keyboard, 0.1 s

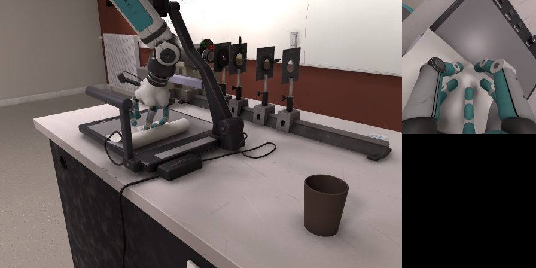R -180 305 945, -36 88 31, 82 15 55, 45, tips 0 -31 146, 28 -9 146, 18 25 147, -18 25 147, -29 -9 147. Camera 379, -1 35 94, 100 2 0

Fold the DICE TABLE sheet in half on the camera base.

> d2 r1 s2
